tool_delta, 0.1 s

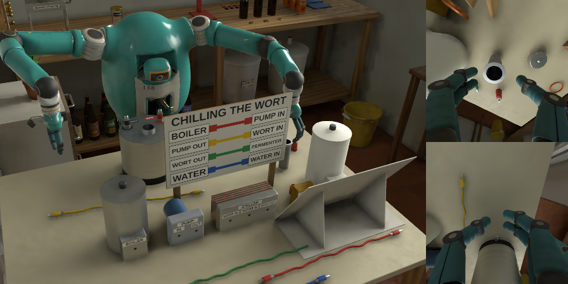R -524 904 1325, 0 100 0, -49 0 87, 21, tips 0 -20 146, 12 19 147, -12 18 146. L 308 936 1489, 0 100 0, -83 0 55, 67, tips 0 43 146, 12 -41 147, -12 -42 146. Base. Camera 1877, 1 55 84, 100 -2 0

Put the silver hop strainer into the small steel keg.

R500500501500500500501t500500500i500500500m500500500 L499498508500500500501t500500500i500500500m500500500 B500500500
